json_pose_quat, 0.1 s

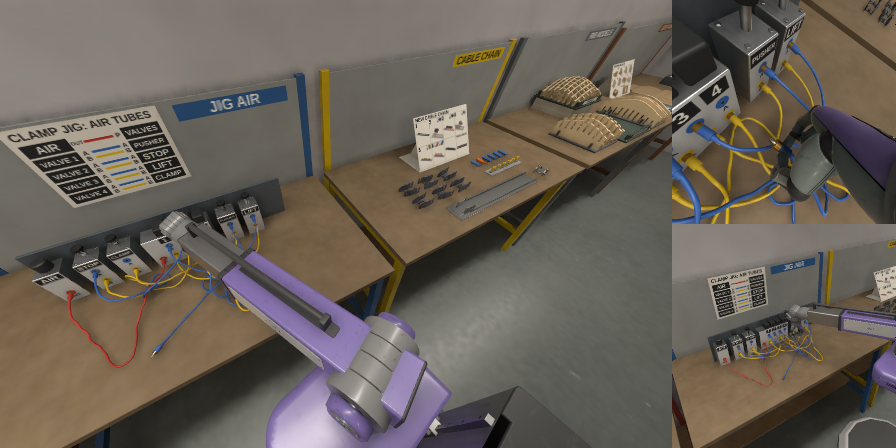R 731 124 99, 24 37 -90, -8 -92 -39, 0, tips 18 36 104, 19 58 103, 7 32 69, -8 29 64, -17 31 56. Base. Camera 17 119 838, 51 -45 -73, -66 -75 0
{"arm": {"position": [0.731, 0.124, 0.099], "rotation": [0.196, -0.973, 0.061, -0.109], "gripper": 0.000, "thumb": [0.018, 0.036, 0.104], "index": [0.019, 0.058, 0.103], "middle": [0.007, 0.032, 0.069], "ring": [-0.008, 0.029, 0.064], "little": [-0.017, 0.031, 0.056]}, "base": [0.000, 0.000, 0.000]}

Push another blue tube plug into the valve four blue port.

{"arm": {"position": [0.761, 0.115, 0.088], "rotation": [0.190, -0.969, 0.107, -0.117], "thumb": [0.020, 0.051, 0.095], "index": [0.023, 0.043, 0.093], "ring": [-0.009, 0.029, 0.062], "little": [-0.017, 0.031, 0.057]}}
